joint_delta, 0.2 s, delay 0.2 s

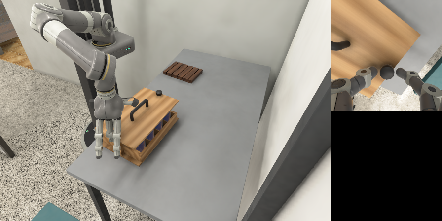R joints 71 68 74 75 -94 97 19, 605 -376 143, 0 -1 -100, 65 -76 0, 38, tips 0 -32 176, 30 124 157, 0 30 178, -30 124 157. Torso joints 780. Base. Camera 1117 -679 741, -49 57 -66, 76 65 0

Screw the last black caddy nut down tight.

R500492492501516490052499t500500500i500500500m500500500r500500500 T498 B500500500
